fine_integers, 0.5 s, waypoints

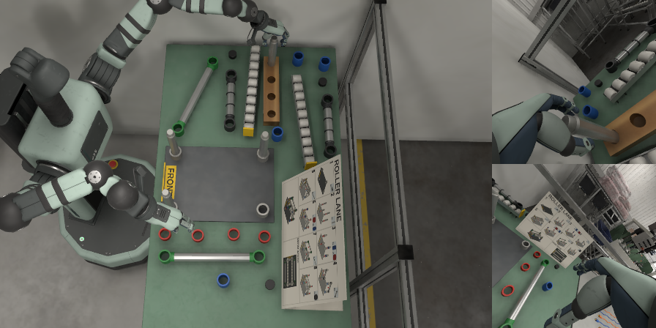R 477 -216 353, 0 0 -100, 100 0 0, 81, tips 13 -11 103, 20 89 104, 5 89 105, -9 33 55. L 567 531 164, 0 0 -100, -90 -43 -1, 46, tips 12 -10 105, 20 -68 105, 5 -68 105, -9 -34 55. Base. Camera 739 -514 1656, -9 36 -93, 96 28 2
47723,-21631,35292,-22210,-22207,26,8060,1262,-1061,10321,1981,8890,10431,524,8944,10527,-858,3340,5522,56653,53084,16438,-26490,16779,-25,4550,1231,-1021,10484,2013,-6841,10528,529,-6823,10537,-867,-3374,5517,0,0,0

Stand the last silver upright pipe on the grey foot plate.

47727,-21618,35291,-22200,-22196,18,8060,1252,-1025,10332,1988,8896,10429,479,8946,10527,-860,3340,5512,56669,53091,16417,-26488,16783,-25,1780,1238,-2556,10490,2014,-5277,10533,527,-5255,10541,-869,-3367,5496,1,-2,-1
